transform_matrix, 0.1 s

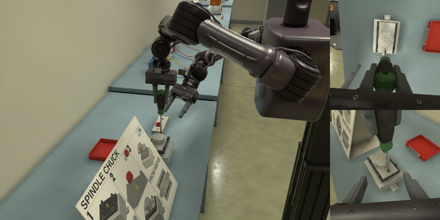R 443 -99 165, 37 70 -61, 88 -47 0, 70. L 481 -41 240, 1 1 -100, 100 -1 1, 31. Base. Camera 240 1005 741, 19 -87 -45, -98 -21 0
right matrix: 0.287 0.882 0.373 0.443 0.542 -0.471 0.697 -0.099 0.790 0.002 -0.613 0.165; gripper: 0.070
left matrix: 0.009 1.000 0.008 0.481 1.000 -0.009 0.009 -0.041 0.009 0.008 -1.000 0.240; gripper: 0.031
base: 0.000 0.000 0.000

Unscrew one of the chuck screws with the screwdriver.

right matrix: 0.287 0.882 0.373 0.443 0.541 -0.470 0.697 -0.099 0.791 0.002 -0.612 0.165
left matrix: -0.355 0.935 0.000 0.479 0.935 0.355 0.001 -0.043 0.001 0.001 -1.000 0.238; gripper: 0.000
